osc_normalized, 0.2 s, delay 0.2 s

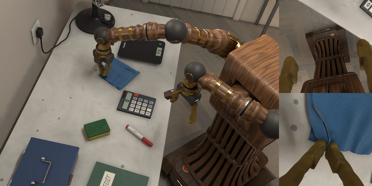R 518 -482 782, -2 5 -100, -30 95 5, 2. L 426 -62 919, 0 0 -100, 0 -100 0, 100. Camera 1096 444 1965, -42 -48 -77, -82 56 10

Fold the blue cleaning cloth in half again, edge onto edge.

[0.015, -0.036, -0.061, 0.000, 0.000, 0.000, 1.00, 0.000, 0.000, 0.000, 0.000, 0.000, 0.000, -1.00]
